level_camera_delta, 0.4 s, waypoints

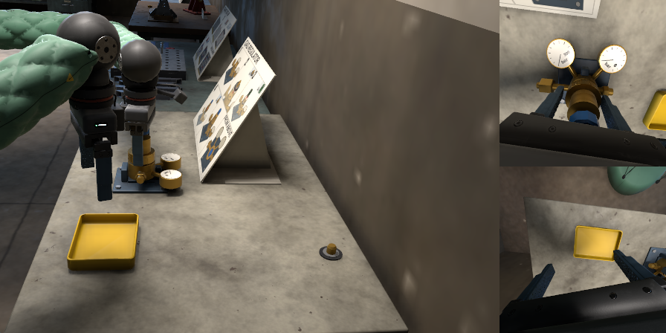R -217 367 715, 0 100 0, -47 0 88, 110. L -206 463 1028, 0 100 0, 2 0 -100, 69. Camera 534, 3 42 91, 100 -8 0

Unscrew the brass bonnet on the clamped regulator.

R500500500 L500500500500470500476
